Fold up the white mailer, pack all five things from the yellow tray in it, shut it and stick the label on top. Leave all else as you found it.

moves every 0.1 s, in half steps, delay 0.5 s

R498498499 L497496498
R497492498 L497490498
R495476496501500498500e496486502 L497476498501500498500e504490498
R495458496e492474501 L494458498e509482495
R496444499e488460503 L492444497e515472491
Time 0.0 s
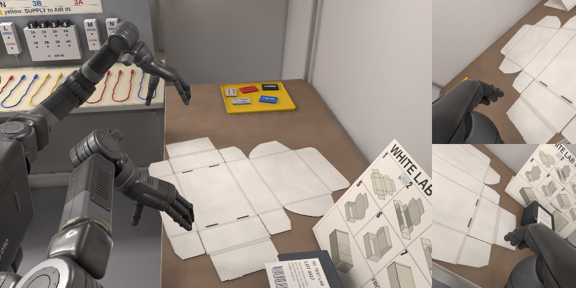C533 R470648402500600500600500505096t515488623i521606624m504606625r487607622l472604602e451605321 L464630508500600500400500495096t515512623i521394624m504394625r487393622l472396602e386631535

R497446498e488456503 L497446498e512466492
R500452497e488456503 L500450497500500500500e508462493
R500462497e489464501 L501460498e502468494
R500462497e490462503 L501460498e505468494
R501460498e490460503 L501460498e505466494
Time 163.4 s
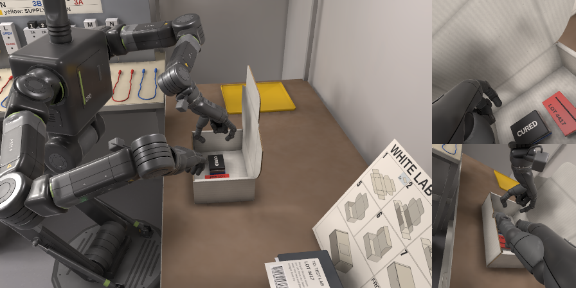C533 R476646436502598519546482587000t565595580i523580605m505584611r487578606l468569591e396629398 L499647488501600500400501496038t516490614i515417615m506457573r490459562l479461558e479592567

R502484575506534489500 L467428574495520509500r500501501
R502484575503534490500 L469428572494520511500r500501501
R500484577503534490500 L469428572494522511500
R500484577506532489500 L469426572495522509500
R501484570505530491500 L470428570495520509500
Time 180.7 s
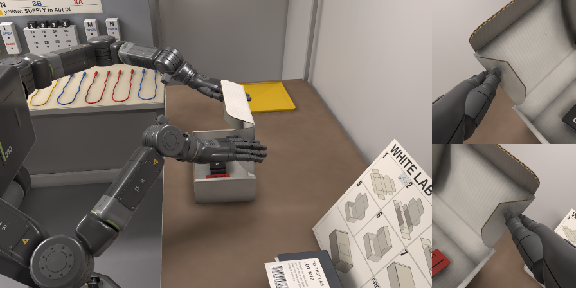C533 R506646441533593518586462533031t555604573i523646594m504654602r483643600l460622585e427641364 L502646516536592485411539523028t549394574i523355595m504347602r483355598l460377585e400615577

R476548501497498462500i511497501 L479548488506504464500t502500499i510506506
R482550504499498463500i510497501 L483550489507504465500i510502501
R483550505497496465500t503499500i510498500 L486552489509504466500t503501499i510501500e460596471
R483546505496496476500t502500499i509497500 L486548492507502478500i511500498e467572474
R482536504i510499498 L486538492506502489500e477540484
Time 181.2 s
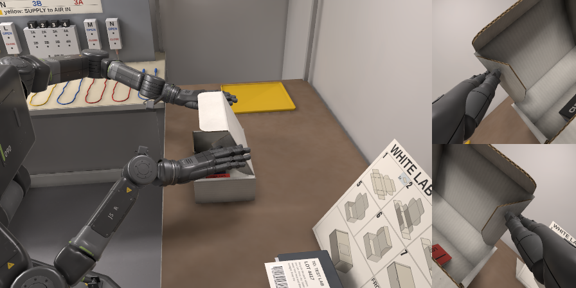C533 R502654440559578520572438531030t553604575i525645596m504654602r483643600l460622585e417653359 L497653515561578487426563523028t548394575i525356596m504347602r483355598l460377585e392627580

R487520497495498496500t502500499i510499497 L488522499t502500499e486512499
R492506484t501500499 L491508511i510501498e488494508
R499496466i508498500 L494498531t501499499i508501498
R500490449t501500499i505498500 L497490549506502502500t499499500i506501498
R487492439496498502500t503499500i503499501 L495474557503500505500i499500498
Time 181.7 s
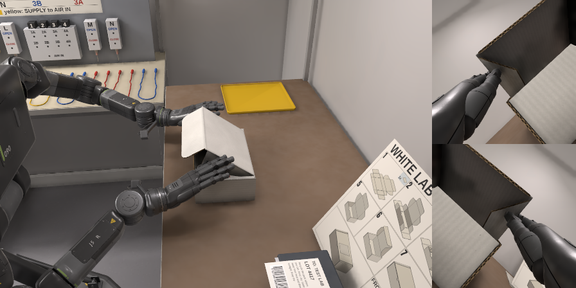C533 R498665440578559521552420531030t553605575i527644595m504654602r483643600l460622585e399672362 L494665515581557488446581524028t549395575i527357598m504347602r483355598l460377585e379653574

R472490442496496505500i494500503e478460431 L493456558501500511500t503501501i494498498
R455484460496492512500t501499501i492500503e488440424 L490446538499500520500t504501500i492498499
R445476479494486518500t499500500i492498505 L488448516499498527500t505502500i493499500
R441474491490484523500t499500500i495499502 L485450503501496531500t502501500i496500500
R438474497490482525500i497500501 L484450498500496533500
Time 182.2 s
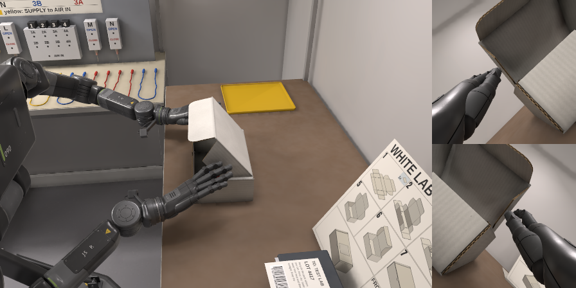C533 R497665430578559521551421533029t555604574i537643593m504654602r483643600l460622585e395669354 L492664525580559488445579526026t550394574i536359598m504347602r483355598l460377585e375648578

R436472500492482527500i499501499 L483446492497498536500t501500500
R433470501490480528500 L483444489497498536500
R428468501489478530500 L483440486497498539500
R428468501489478530500 L481440485499498540500
R429468503489480530500 L483442486497498539500t501501500
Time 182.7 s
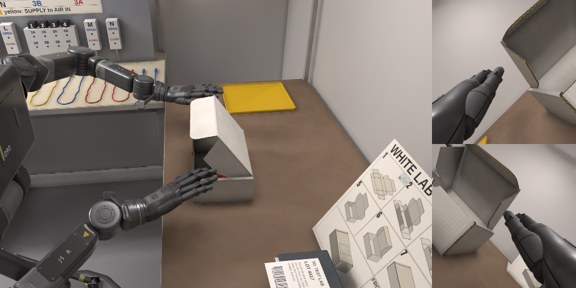C533 R484661425567571524558431543029t556604574i528642598m504654602r483643600l460622585e394654339 L489652530566574489430566525029t555396574i527357597m504347602r483355598l460377585e376627586

R431468507491480531500 L483442486497498539500
R430470521492482527500 L484442488497498539500t500500501
R430474544495486519500 L484442488497496539500
R436478562497492510500 L484444488497496539500
R449482571e570518547 L484444485499498537500
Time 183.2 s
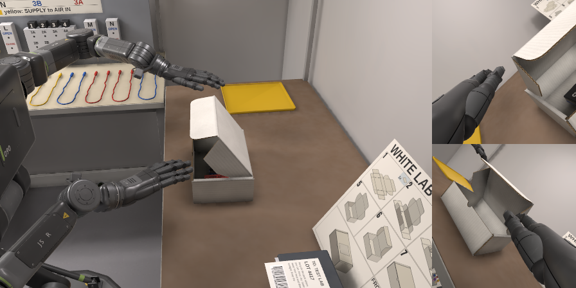C533 R465654426542587527564451560030t556604574i527643597m504654602r483643600l460622585e395632328 L484639527538592489411539522029t556396574i527357597m504347602r483355598l460377585e381611587

R461488569e571518556 L485446478499498537500e546456468
R475492551 L486450463500498533500
R485492532 L489460443499498524500
L494480414
R496498502 L500496393
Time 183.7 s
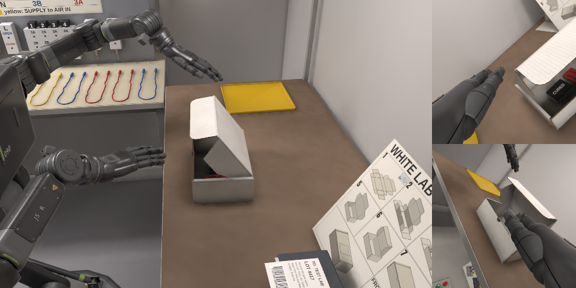C533 R445647438523594525563466570030t556604574i527643597m504654602r483643600l460622585e405627332 L478623524500599487402503519030t556396575i527357597m504347602r483355598l460377585e394600580

L504504386e552482447
L504508388500500500500e550480443
L504506398e546480442
L503506416
L502504440
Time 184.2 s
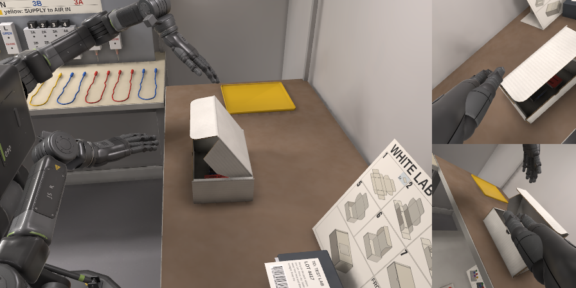C533 R442646446523594525563466570030t556604574i527643597m504654602r483643600l460622585e414630340 L476615506483598486403485518030t555396575i527357597m504347602r483355598l460377585e407592569

L500502462
hold
hold
hold
hold
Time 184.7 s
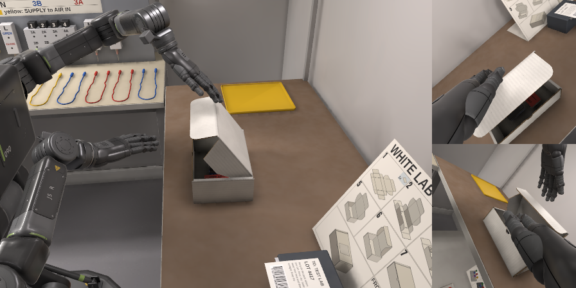C533 R442646445523594525563466570030t556604574i527643597m504654602r483643600l460622585e413630340 L477618482482598487403485518030t555396575i527357597m504347602r483355598l460377585e418588556

hold
R499498512 L519510502500502500500
R500498523 L538520504502504501500
R502498530 L540528504
R504498531 L529528502
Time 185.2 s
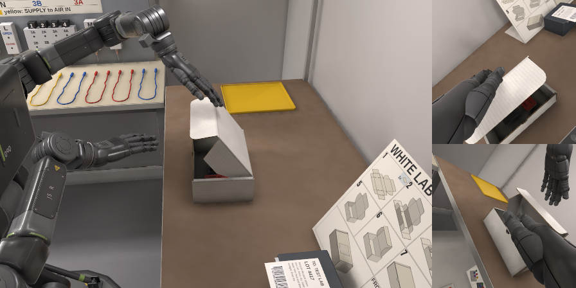C533 R442646446523594525563466570030t556604574i527643597m504654602r483643600l460622585e413630340 L477618480483598486403485517030t555396575i527357597m504347602r483355598l460377585e419588554

R502498530 L506526502
R500498528r500503496 L489524501
R499498530500502500500 L480524499
R500498528 L477528500
R503498528 L480538499
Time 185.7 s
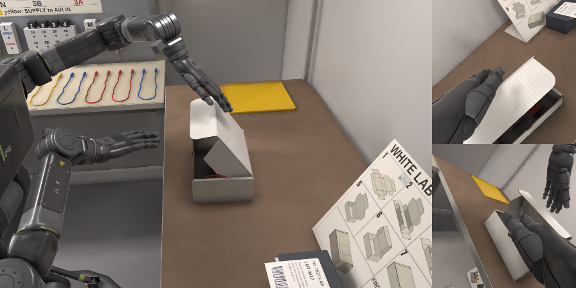C533 R442646450523594525563466570030t556604574i527643597m504654602r483643600l460622585e417631344 L484622480481597487403484519030t555396575i527357597m504347602r483355598l460377585e421591552

R503498528 L484548500e494518513
R503498528 L496554499i500500501e497522510
R500498528 L503554500l500501501e503524502
R502500527 L510534500500500510500e509512489
R507498526 L514510501499500517500t498499500i500501500m500500501l500500501e515504478
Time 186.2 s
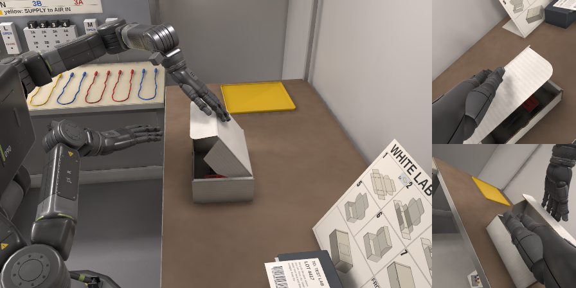C533 R443646458523594525564466569030t556604574i527643597m504654602r483644599l460622585e424633353 L482630480482598487403485519030t555396575i527357597m504347602r483355598l460377585e421594554

R528500522 L514496498498500522500i500501500m500501501
R546508516 L513500500501500521500m500501501
R558506513r499502497 L518504499502500514500t501500500i500501501m499500500l500500499
R557508512r499502498 L523514500m499501502l500499498
R537516509r499503496 L514514501t499500500i500500501r499501501
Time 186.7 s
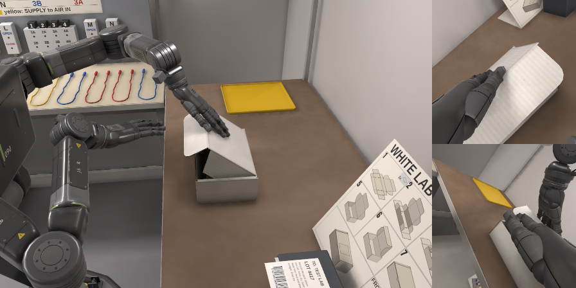C533 R445646466523594525564466569030t556604574i527643597m504654602r483644599l460622585e429634362 L483641480477596487404480519030t556396575i527356597m504346601r483355597l460377585e422599554

R515524504r500503496 Lt498499500i500501501m500503503l500498498
R506528499 Lt499500500i500500501m500504504
R510528497e494512495
R516528500r500501499e495508496 Lm500503502l500499498
R520526501500502500500 Li500500499m500503503r500501502
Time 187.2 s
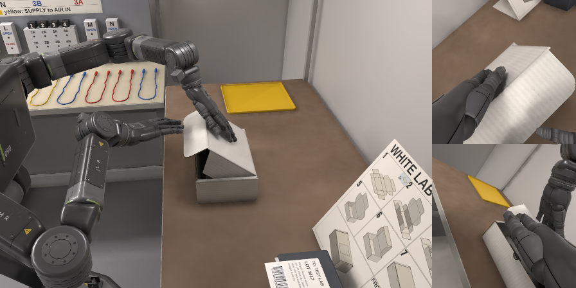C533 R458649470523594525564466569030t556604574i527643597m504654602r482644599l460622585e430635365 L487643480468594487406470519031t557396575i527357597m504345600r483354597l460378587e425600549

R523522500r498501498 L497498500i500499498
R526520500r498501498 Lr500502502l500499499
R528516500r497501498 L496500499i500499499m500503504r500504503
R528516500r497501498 L496502499m500503504
R516516500r496501497 L490510500500500497500i500499498r499501500l499499498
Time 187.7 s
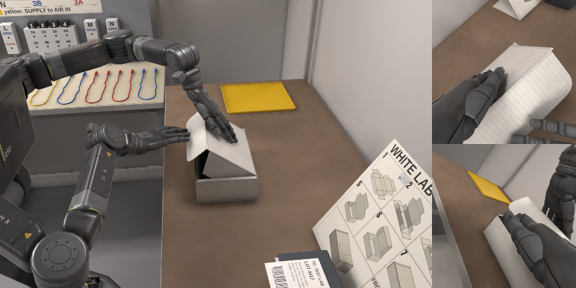C533 R462657470523594525564466569030t556604574i527643597m504654602r484645598l460622585e428638364 L487643480468594487406471519030t555396575i527356597m504346601r482355597l460377586e425601548

R500518500r496501497 L486518499501500493500i500498496
R490520500r495502496 L481526498500500490500i500498497m500503503
R486518499r495502495 L481530498500500487500i500499499r500500501l500499499
R484520498r495503494 L483536499500500487500i500499499r500500501
R483520499r496504492 L484538500501500488500i500499499m500505506
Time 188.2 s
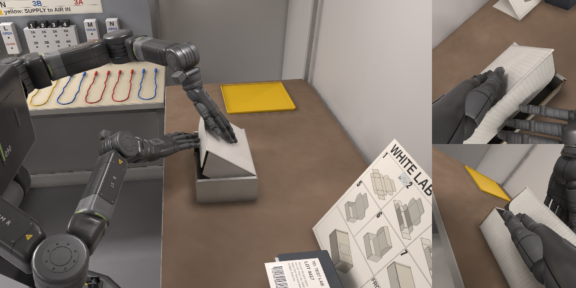C533 R468662470523594525564466569030t556604574i527643597m504654602r485644599l460622585e428640365 L487644480469594487406472519030t555396575i527356597m504346602r482356598l460377585e425601549

R488512499r496505491 L487528500i500499499r500503503l500498498e494508511
Rr497505490 Li500499498m500506507r500503504e499500502
Rr497505490 L496506499499500504500m500507508r500504505
Rr498504494 L496506499m500508509
Rr498503496
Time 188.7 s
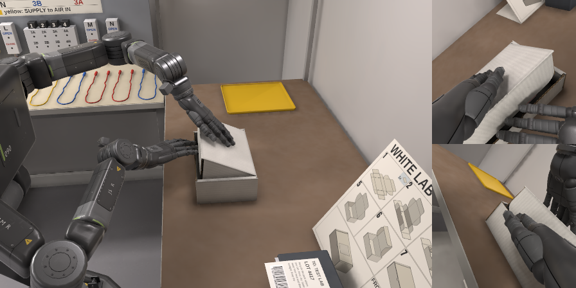C533 R465668470523594525564466569030t556604574i527643597m504654602r481644599l460622585e425644364 L484651480483598487403485519032t555396575i527356596m504344599r482353595l460377585e422605555

R497494500r498502499 Li500498498m500508509
R477488497
R456480491r498501500 L493510499m500508509
R456476478r500499503 L493514499i500499499m500508508r500503503
R469474465r502497506e492480465 L490518500m500507507
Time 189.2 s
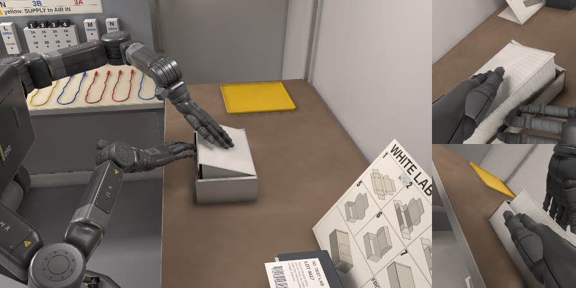C533 R464669470523594525564466569030t556604574i527643597m504654602r481647592l460622585e425645364 L484652480485598487403487519031t555396575i527357598m504345600r482354596l460376585e421605556

R475466447r503497506 L490522500
R479456430 L490522500r500501500
R485448416 L493518499r500500499
R491446411r500500499 L493514499
R506450408r500501498 L493514499m499506506r500499500
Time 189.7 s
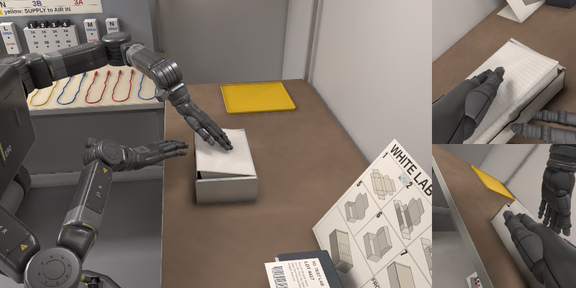C533 R457664466523594525564466569030t556604574i527643597m504654602r480648594l460622585e423644359 L484654480484598487403487519030t555396575i527355595m505348603r482357599l460376585e421606556

R520458406500500500500
R534470409502504497500r500501498 L496504502
R541478413505510491500 L496492502
R546486416507516485500 L494476501
R548490420509522479500 L490458503m500506507r501500500
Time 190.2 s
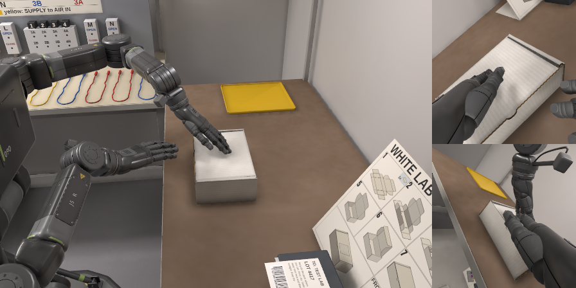C533 R454652444524594525564466569030t556604574i527643597m504654602r483644599l460622585e412631339 L483657480485598487403488519031t555396575i527355595m505346601r482356598l460376585e421607557

R548494423511524476500 L487440510500502503500m500502503r500499499e493466505
R550496424511526476500 L484432520500506500500m500496496
R550498427511526476500 L485450532499518494500m500495494
R551500429511524476500 L491476541499528492500m500495494
R554500428511524476500 L494492546499534489500
